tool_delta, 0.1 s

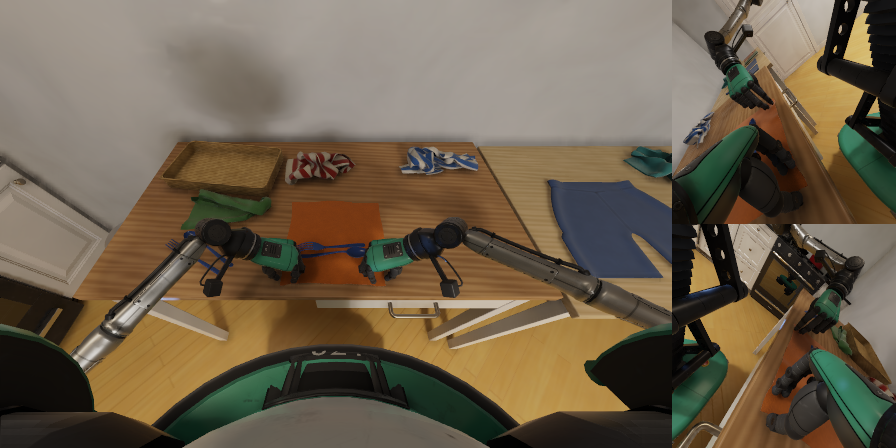R 97 538 219, -8 100 0, -100 -8 0, 24, tips 14 12 125, 24 48 125, 6 54 125, -10 41 66, -21 39 59. L -114 539 220, 8 100 1, -100 8 0, 27, tips 15 -9 125, 24 -52 126, 7 -51 126, -10 -41 66, -22 -39 60. Base. Head 0 52. Camera 1376, 0 81 58, 100 0 0

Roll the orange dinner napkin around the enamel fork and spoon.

R500500502499500500483t501505500i500498499m500495500r500500500l500500500 L501500504502501500475t501477497i498506497m499507496r500500497l501500497 B500500500 E500500
